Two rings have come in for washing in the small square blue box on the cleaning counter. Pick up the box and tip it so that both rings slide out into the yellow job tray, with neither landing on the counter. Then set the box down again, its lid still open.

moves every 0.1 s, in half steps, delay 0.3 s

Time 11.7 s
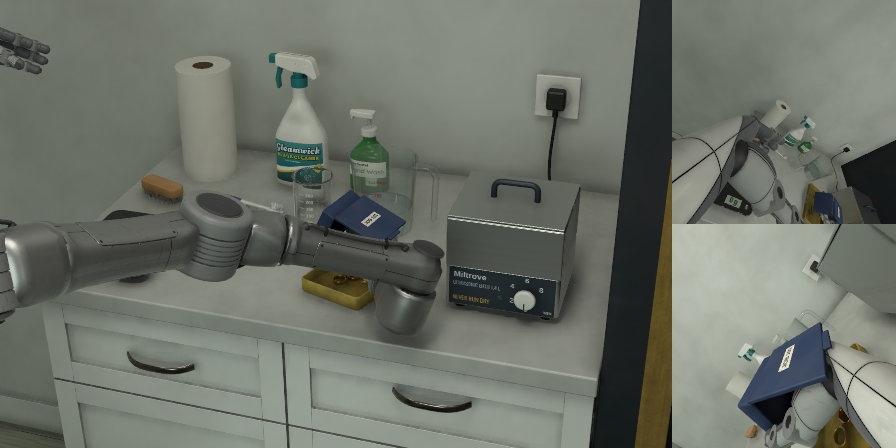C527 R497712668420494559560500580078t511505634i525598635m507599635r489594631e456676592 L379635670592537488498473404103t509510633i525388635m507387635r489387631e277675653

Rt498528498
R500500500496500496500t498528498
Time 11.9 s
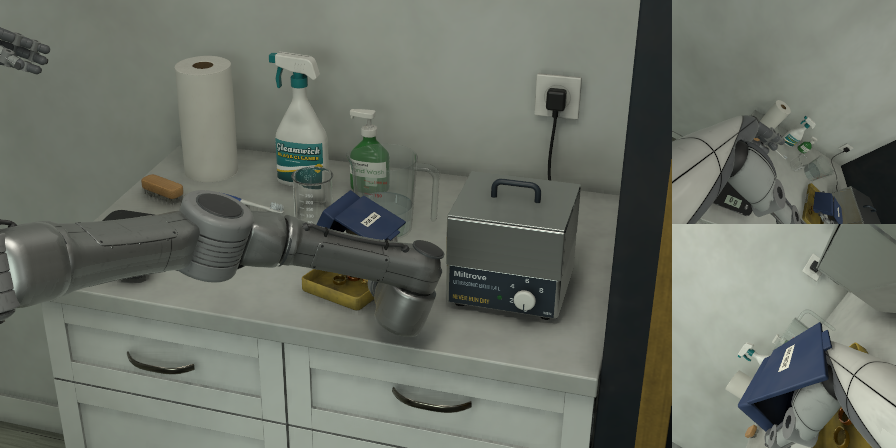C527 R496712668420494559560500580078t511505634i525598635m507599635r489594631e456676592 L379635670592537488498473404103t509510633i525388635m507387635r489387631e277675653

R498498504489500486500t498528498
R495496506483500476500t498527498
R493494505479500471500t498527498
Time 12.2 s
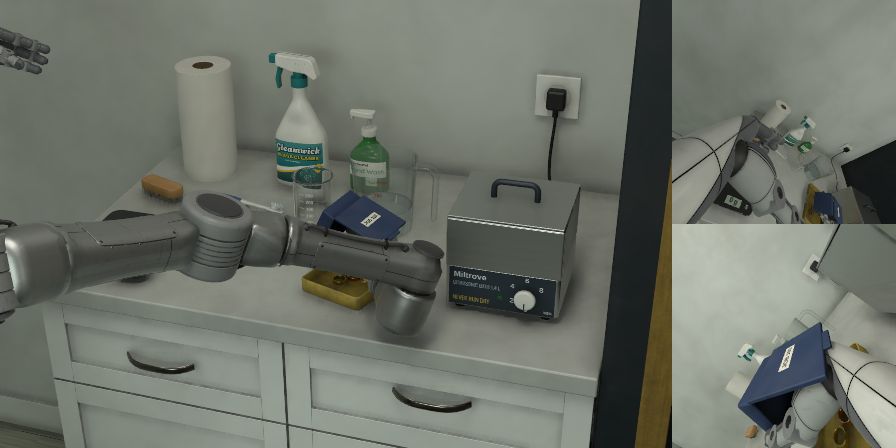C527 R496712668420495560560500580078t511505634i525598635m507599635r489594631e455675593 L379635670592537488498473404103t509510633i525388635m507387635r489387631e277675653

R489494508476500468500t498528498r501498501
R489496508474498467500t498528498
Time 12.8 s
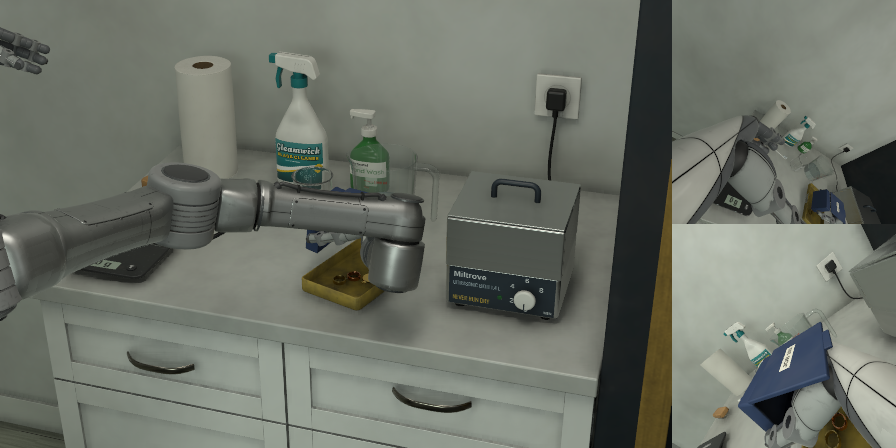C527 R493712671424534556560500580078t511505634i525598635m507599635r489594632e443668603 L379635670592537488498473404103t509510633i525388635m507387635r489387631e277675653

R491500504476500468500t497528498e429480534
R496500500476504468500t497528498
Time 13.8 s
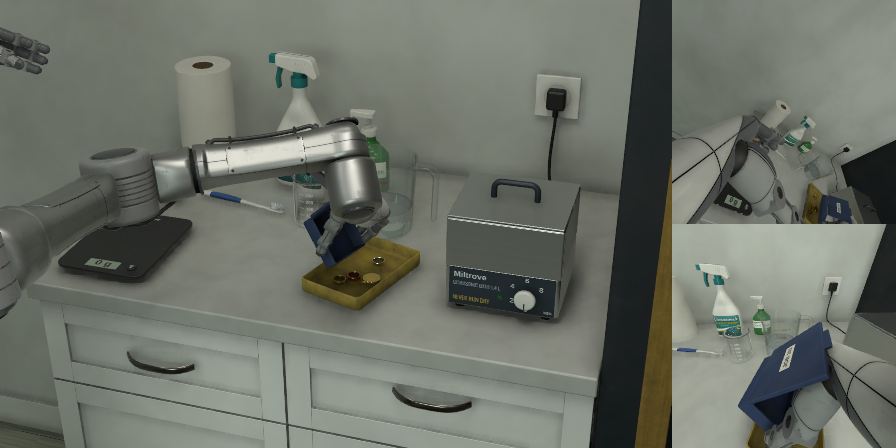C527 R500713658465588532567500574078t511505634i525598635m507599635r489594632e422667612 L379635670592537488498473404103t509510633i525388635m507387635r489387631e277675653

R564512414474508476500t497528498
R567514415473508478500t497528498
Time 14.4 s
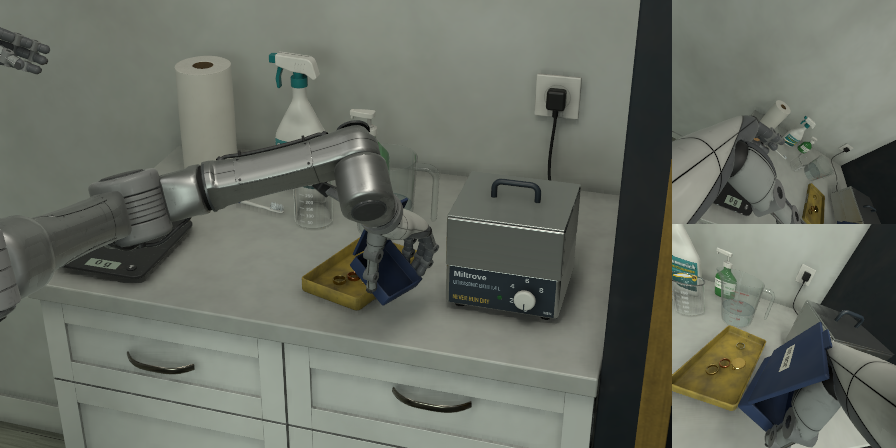C527 R521716631492599508573500568078t511505634i525598635m507599635r489594632e428675608 L379635670592537488498473404103t509510633i525388635m507387635r489387631e277675653

R558542460469510473500t497528498
R555548485470508476500t497528498
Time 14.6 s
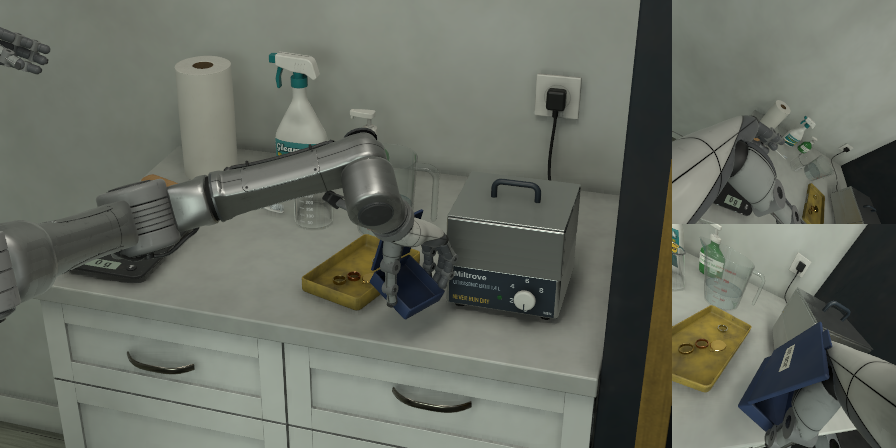C527 R530718622504600495576501565078t511505634i525598635m507599635r489594632e430678606 L379635670592537488498473404103t509510633i525388635m507387635r489387631e277675653

R546552507475506478500t497528498
R531554518483504485500t497528498
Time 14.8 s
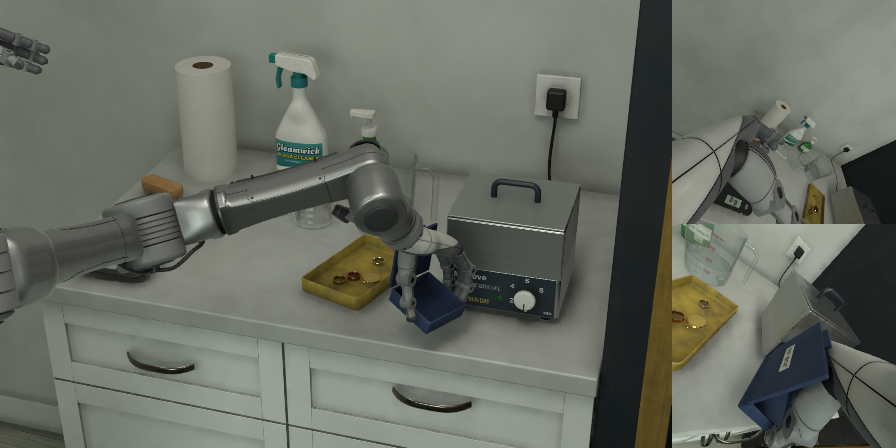C527 R535721618511598486578501563078t511505634i525598635m507599635r489594632e431684604 L379635670592537488498473404103t509510633i525388635m507387635r489387631e277675653

R518546518491502491500t497528498
R507532508t497528498
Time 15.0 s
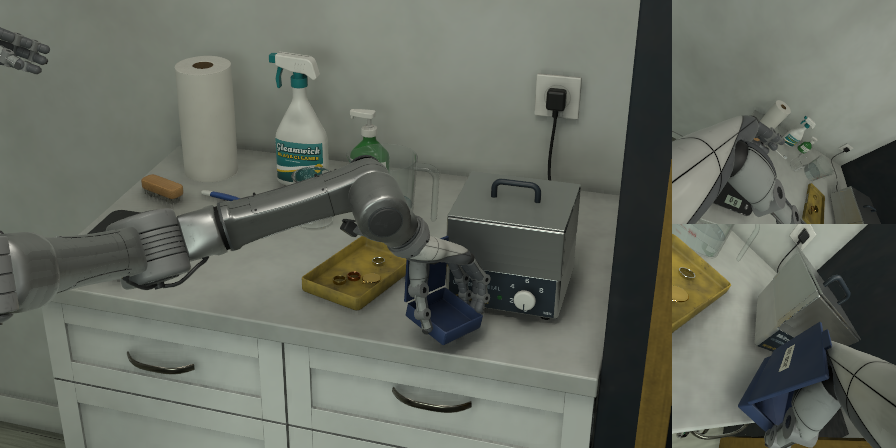C527 R540726618517596476579501561078t511505634i525598635m507599635r489594632e433688601 L379635670592537488498473404103t509510633i525388635m507387635r489387631e277675653

R504518502t496528498
Rt496528498m500491500
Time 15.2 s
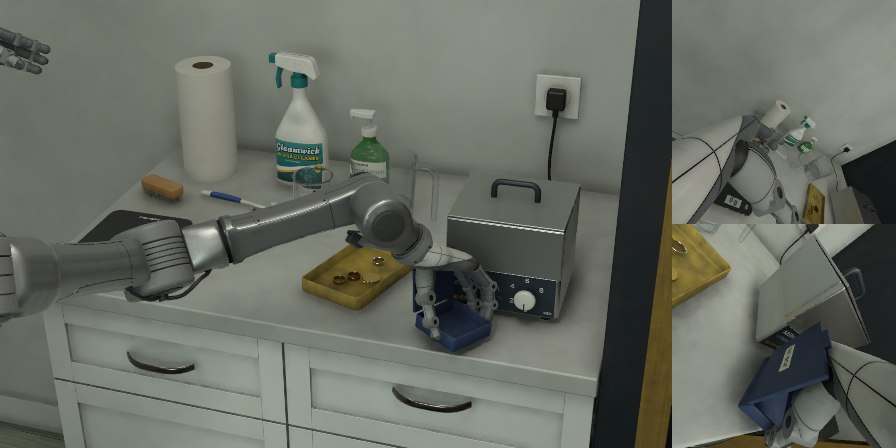C527 R542731620520594472580501560078t511505634i525598635m507599635r489594632e434691599 L379635670592537488498473404103t509510633i525388635m507387635r489387631e277675653

Rt496528498r501498500
Rt496528498
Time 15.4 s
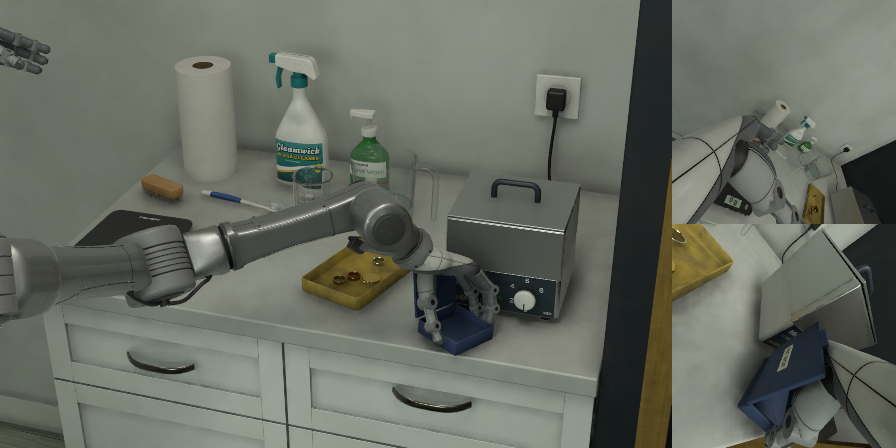C527 R542732621521594472580500560078t511504634i525598635m507599635r489594631e433692599 L379635670592536488498473404103t509510633i525388635m507387635r489387631e277675653

Rt496528497
R501512498t498514500i500492500m500496500r500499500
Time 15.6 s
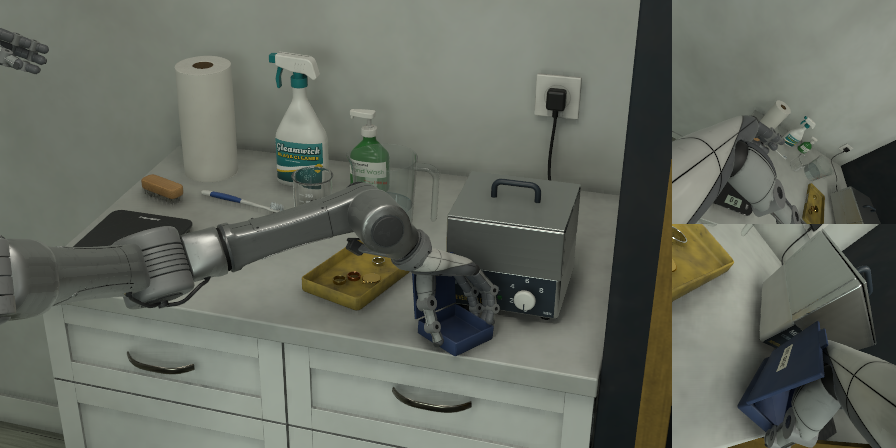C527 R542732621522593472580500560078t511504634i525598636m507599636r489593631e433692599 L379635670592536488498473404103t509510633i525388635m507387635r489387631e277675653

R501514498t500501500i500501500m500501500r500500501
Rt500500501r500501500
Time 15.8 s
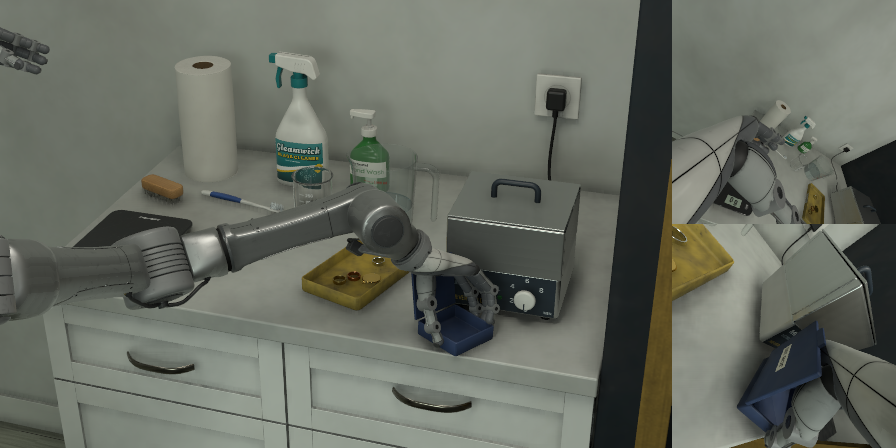C527 R542732621522593472580499560079t511503634i525598635m507599636r489593631e433692599 L379635670592537488498473404103t509510633i525388635m507387635r489387631e277675653

Rt500501500i500501500m500501500
R501512498t500501500m500501500r500502500
R501506498t500500499i500501500m500501500r500503501
R501498498t499496500i500505500m500505500r501506501
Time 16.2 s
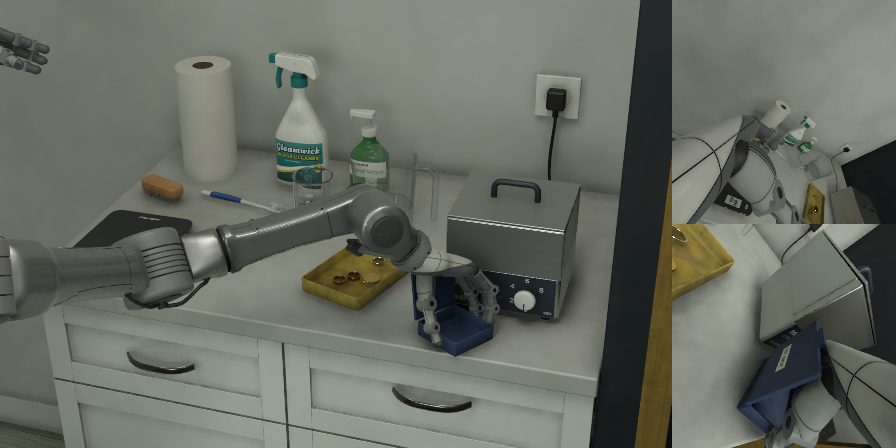C527 R542732621522593472580499560082t511501634i525599635m507600636r488593630e433692599 L379635670592537488498473404103t509510633i525388635m507387635r489387631e277675653

R502486496t499492500i500508500m500507500r501516500
R503466495r500515500
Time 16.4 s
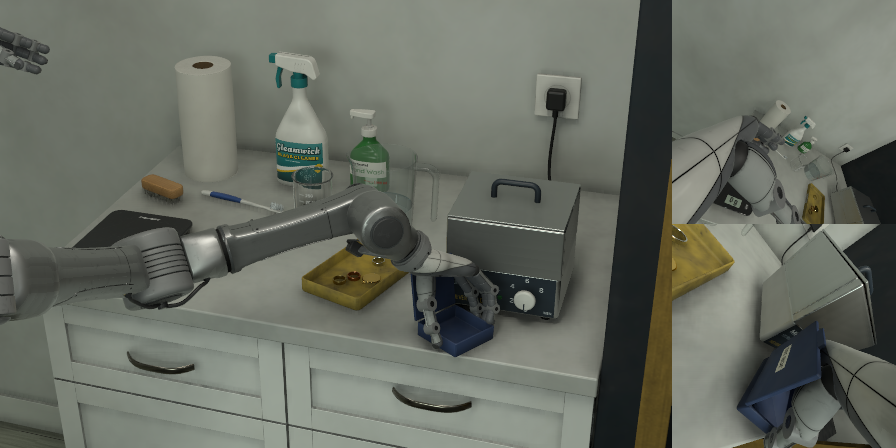C527 R542732621522593472580499560083t511501634i525600635m507601636r488594630e433692599 L379635670592537488498473404103t509510633i525388635m507387635r489387631e277675653

R503444495t500497500m500502500r500508500e486464524
R502424492r500501500
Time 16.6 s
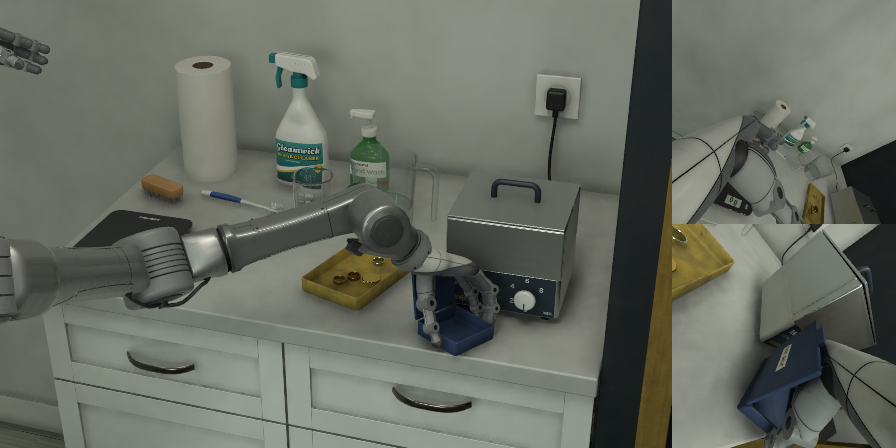C527 R542731621521594472580500560089t510499634i525603635m507604636r489598631e433691599 L379635670592537488498473404103t509510633i525388635m507387635r489387631e277675653

R496410489t500501500r500498500
R488402483
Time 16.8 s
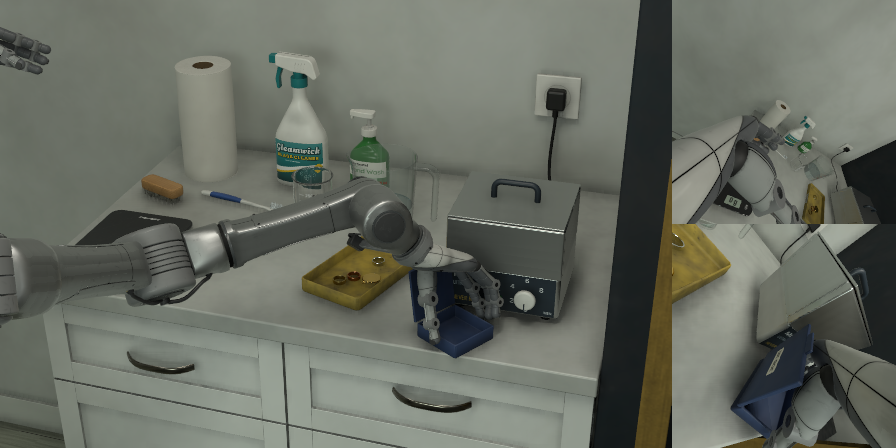C527 R543727620521594472580500560098t509494634i525608635m507608636r489610631e434688601 L380635670592537488498473404103t509510633i525388635m507387635r489387631e277675653

R478400478
R463404472t499496500i500503500m500504500r500504500e453454535
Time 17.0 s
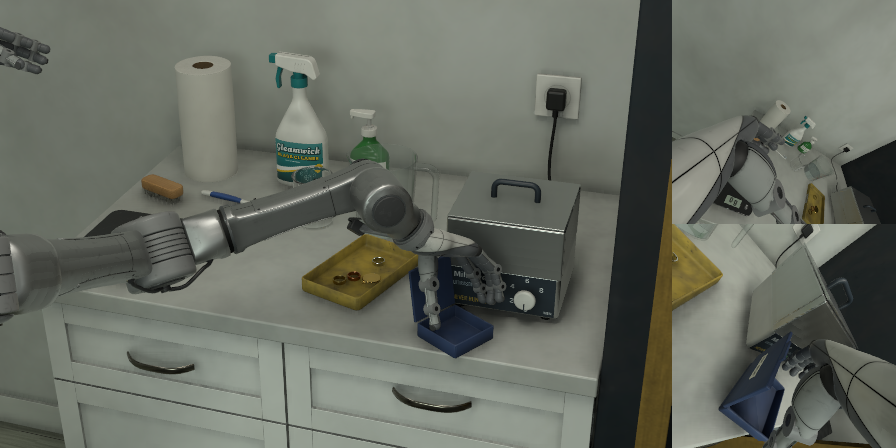C527 R542718620521594472580500560098t509494634i525608635m507608636r489609631e434684603 L379635670592537488498473404103t509510633i525388635m507387635r489387631e277675653

R449412468
R446428466
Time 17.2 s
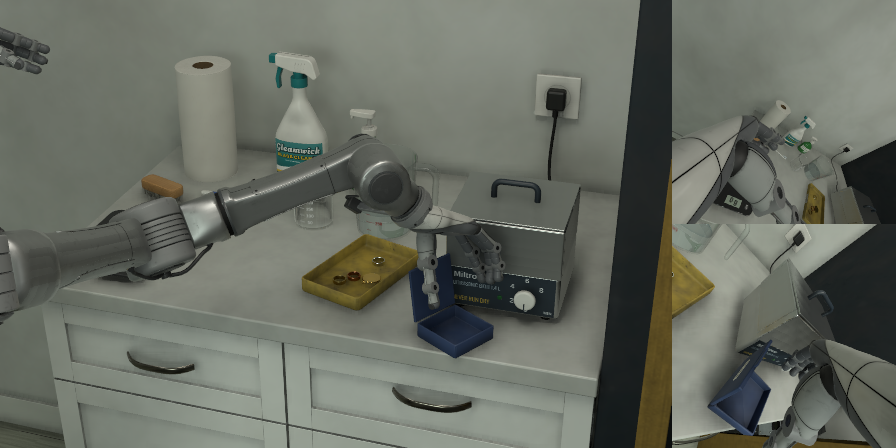C527 R540705618521594473580500560097t509495634i525608635m507608636r489608631e433679605 L379635670592537488498473404103t509510633i525388635m507387635r489387631e277675653

R452450467500502500500
R468474475
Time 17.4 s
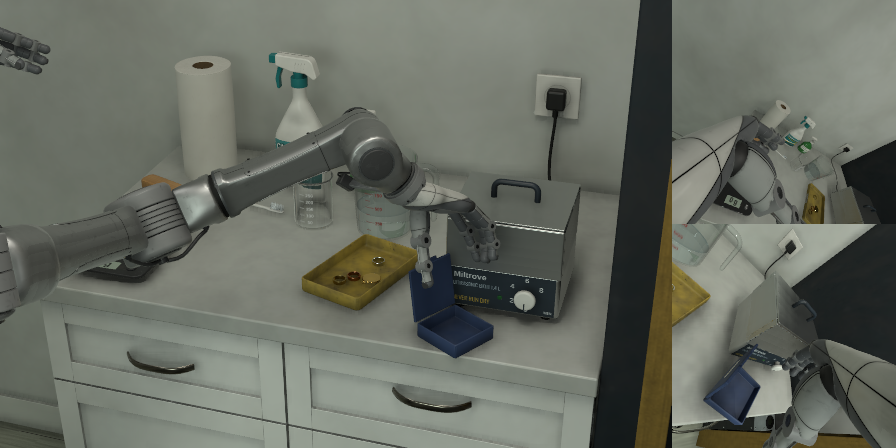C527 R536698615521594473580499561103t509492633i525611635m507610636r489611631e429675608 L379635670592537488498473404103t509510633i525388635m507387635r489387631e277675653

R485492486499500502500
hold
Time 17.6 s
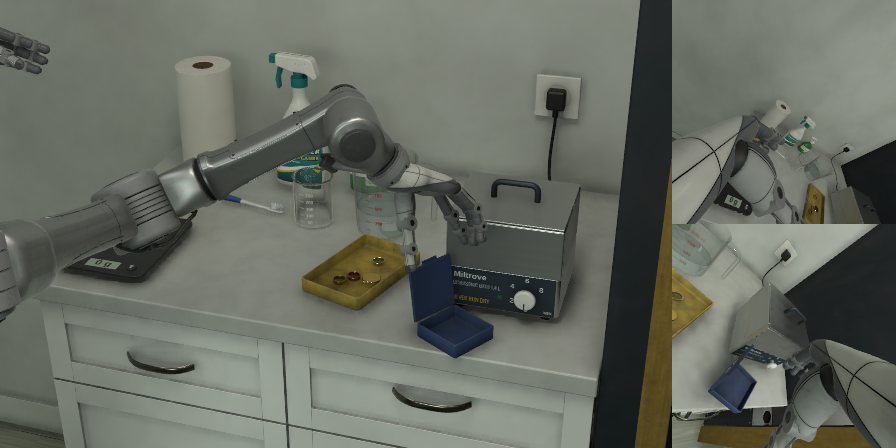C527 R530690612522594473580499561104t509491633i525611635m507611636r489612631e425673610 L379635670592536488498473404103t509510633i525388635m507387635r489387631e277675653

hold
hold
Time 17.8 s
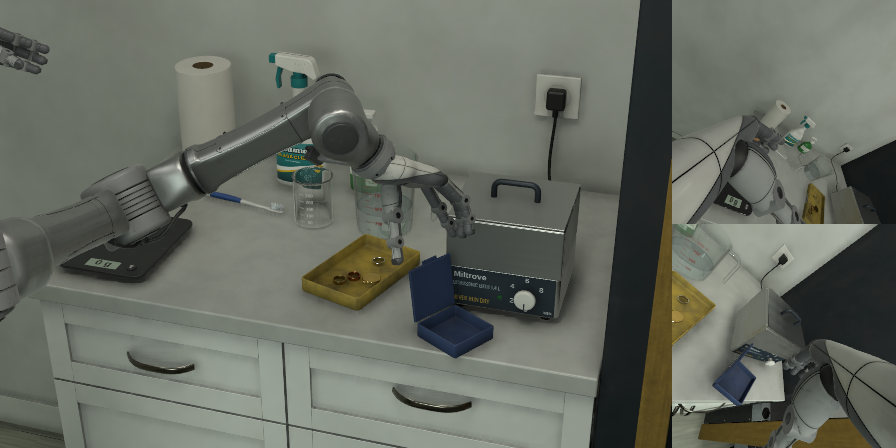C527 R527688610522594473580498560104t509491633i525611635m507611636r489612631e424673610 L379635670592537488498473404103t509510633i525388635m507387635r489387631e277675653

R501502498
hold
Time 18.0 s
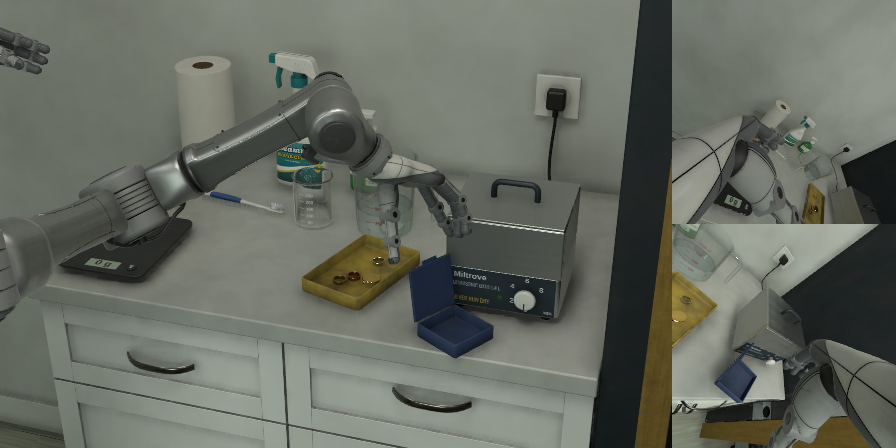C527 R527688610522594473580499560104t509491633i525611635m507611636r489612631e424673610 L379635670592537488498473404103t509510633i525388635m507387635r489387631e277675653

R501502498
R502502496
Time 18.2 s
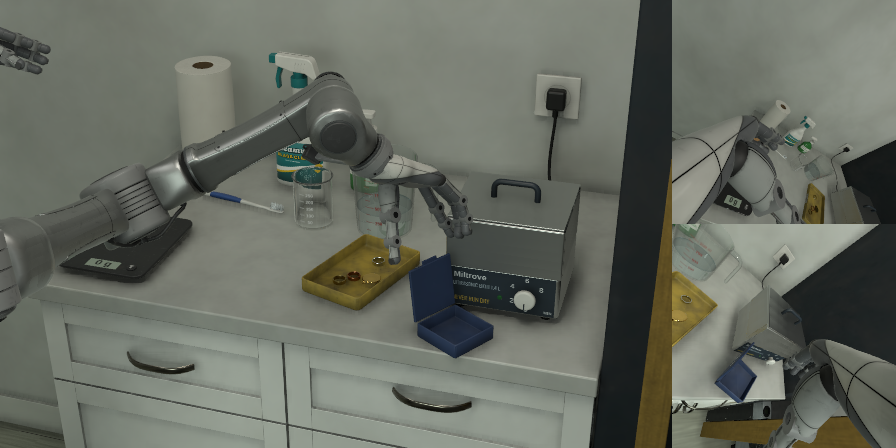C527 R527688610521594473580499560104t509491633i525611635m507611636r489612631e424673610 L379635670592537488498473404103t509510633i525388635m507387635r489387631e277675653

hold
hold
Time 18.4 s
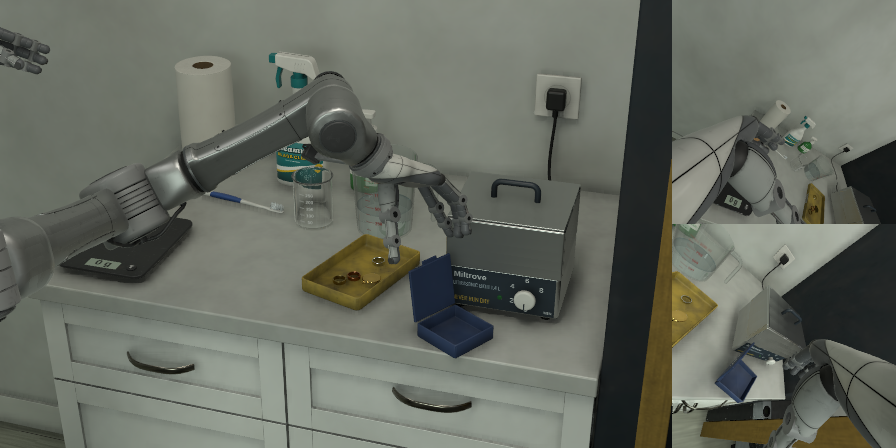C527 R527688610521594473580499560104t509491633i525611635m507611636r489612631e424673610 L379635670592537488498473404103t509510633i525388635m507387635r489387631e277675653

hold
hold
